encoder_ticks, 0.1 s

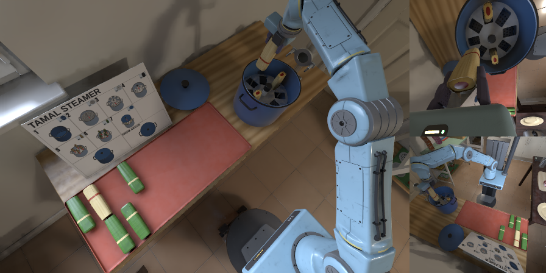R joints 27 51 2 39 -40 99 -143, 665 -329 1166, 6 -17 -98, -100 4 -6, 42. Torso joints 580. Base. Camera 457 237 1655, 23 -30 -93, -65 -76 8
2358,2627,2076,2496,1594,3177,420,42,580,0,0,2048

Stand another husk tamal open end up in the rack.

2365,2670,2082,2479,1600,3141,413,33,580,0,0,2048
